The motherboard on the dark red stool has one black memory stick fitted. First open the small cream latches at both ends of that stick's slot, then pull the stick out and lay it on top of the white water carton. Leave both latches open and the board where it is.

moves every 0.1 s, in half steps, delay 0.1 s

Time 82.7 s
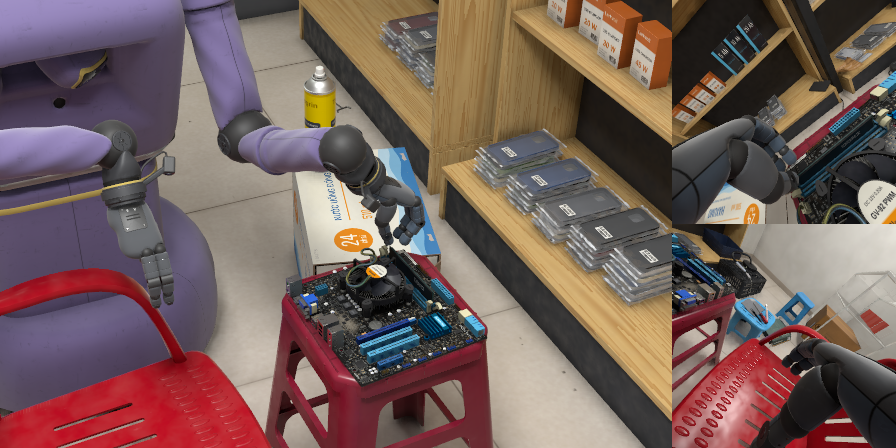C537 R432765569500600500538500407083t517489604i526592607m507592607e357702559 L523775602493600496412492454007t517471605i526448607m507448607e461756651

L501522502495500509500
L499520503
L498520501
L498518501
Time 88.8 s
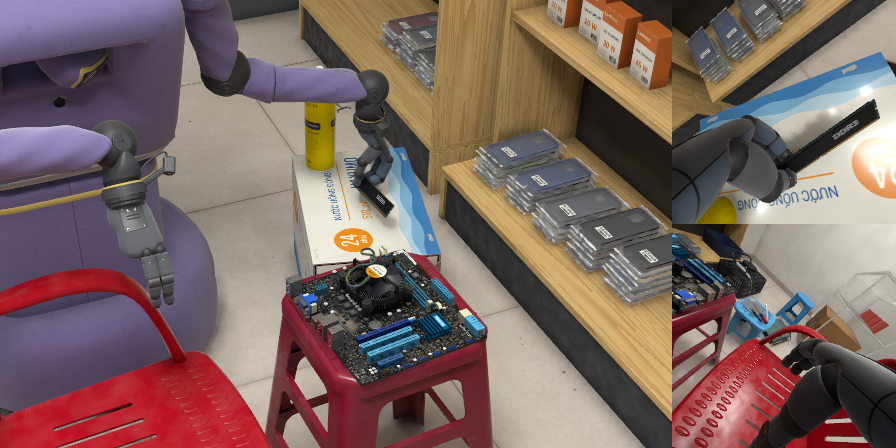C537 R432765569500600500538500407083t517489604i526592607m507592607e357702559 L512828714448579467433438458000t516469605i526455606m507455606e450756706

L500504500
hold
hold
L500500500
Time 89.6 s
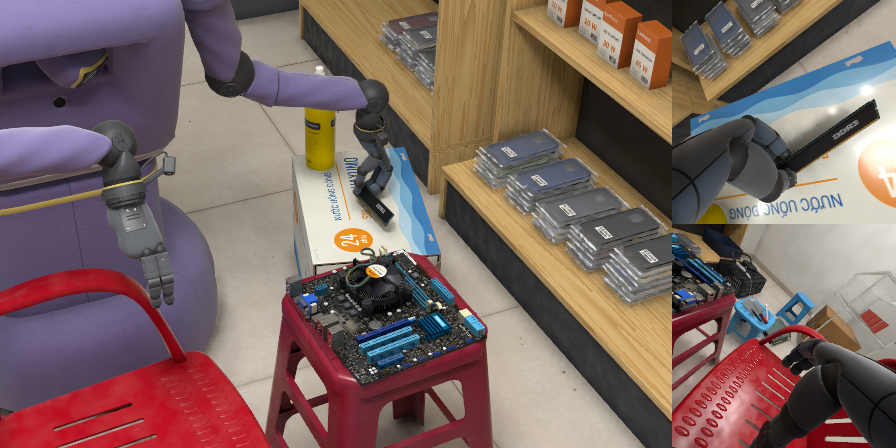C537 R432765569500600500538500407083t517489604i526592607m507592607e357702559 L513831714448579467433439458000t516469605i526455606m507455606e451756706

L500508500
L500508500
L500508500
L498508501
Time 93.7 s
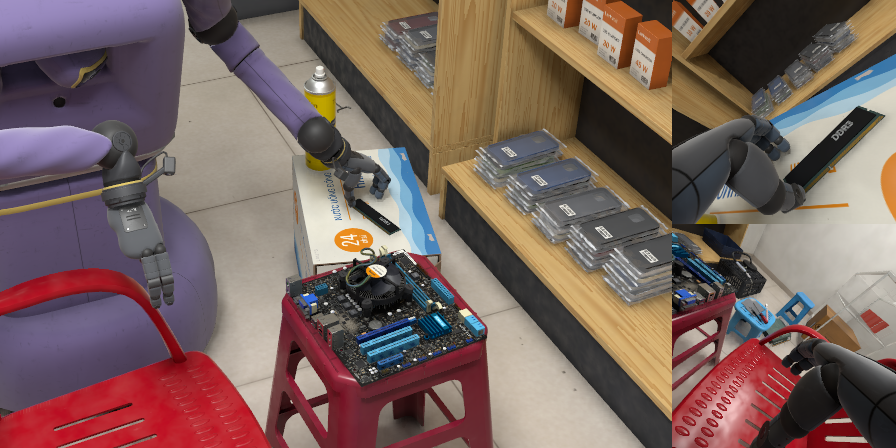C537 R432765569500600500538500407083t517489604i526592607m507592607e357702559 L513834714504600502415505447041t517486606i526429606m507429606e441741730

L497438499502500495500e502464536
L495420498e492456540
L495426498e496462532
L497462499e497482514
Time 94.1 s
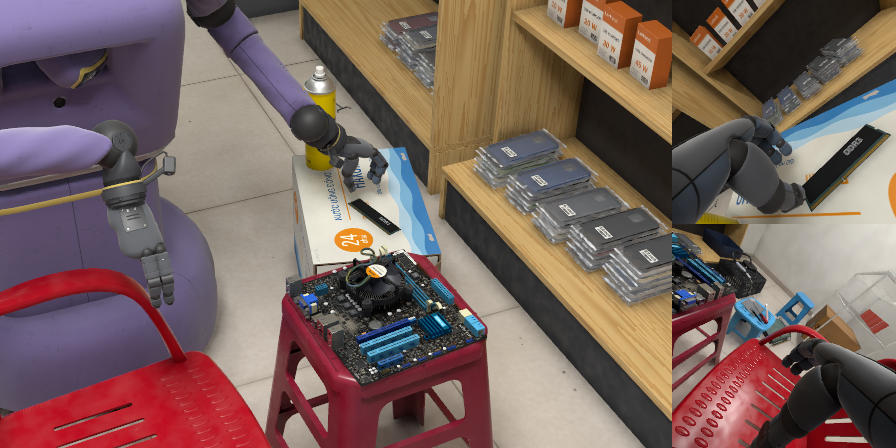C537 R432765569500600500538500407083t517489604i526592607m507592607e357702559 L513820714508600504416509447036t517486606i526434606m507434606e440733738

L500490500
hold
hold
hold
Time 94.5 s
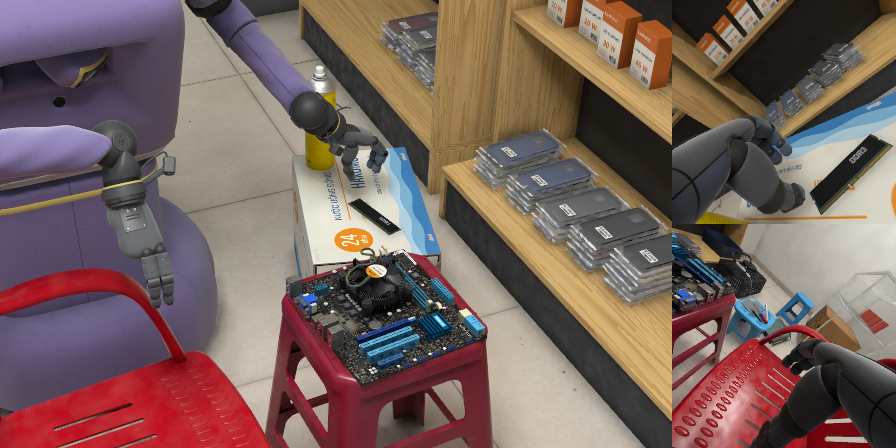C537 R432765569500600500538500407083t517489604i526592607m507592607e357702559 L513818714507600504416508447036t517486606i526434606m507434606e440732738

hold
L498496501
hold
hold
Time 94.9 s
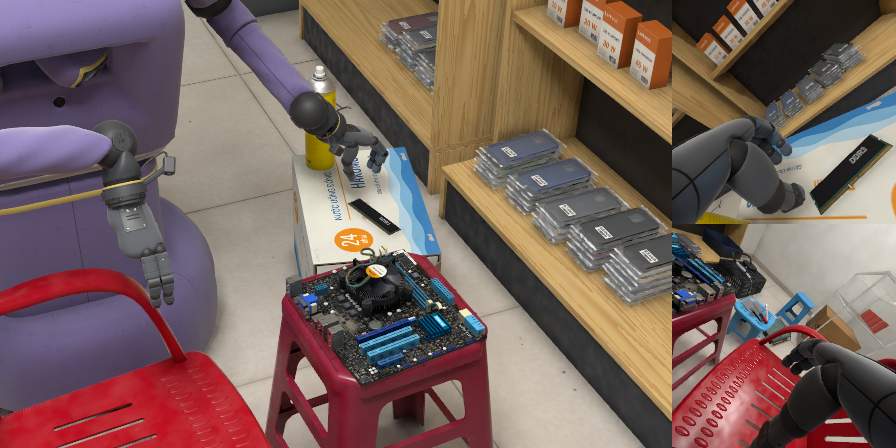C537 R432765569500600500538500407083t517489604i526592607m507592607e357702559 L513818714507600504416508447036t517486606i526434606m507434606e440732738

hold
hold
hold
hold
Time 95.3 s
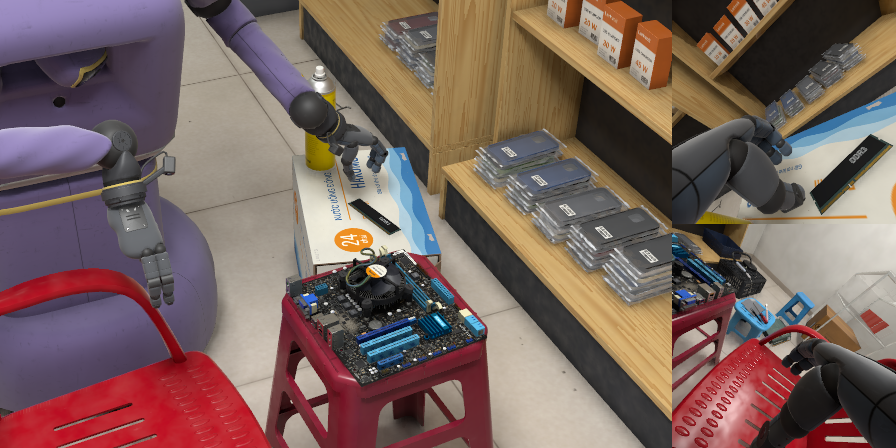C537 R432765569500600500538500407083t517489604i526592607m507592607e357702559 L513818714507600504416508447036t517486606i526434606m507434606e440732738

done
